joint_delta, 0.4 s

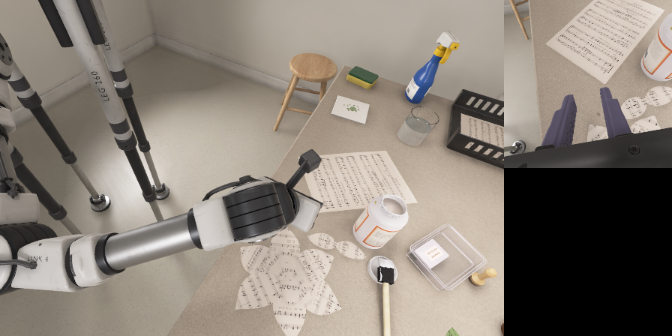R joints -5 63 -66 89 -90 75 -48, 545 531 869, -41 59 -70, 76 64 11, 30. Torso joints 579. Camera 797 329 1324, -59 22 -77, 28 96 6

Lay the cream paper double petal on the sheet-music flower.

R485477499396451434550500 T501
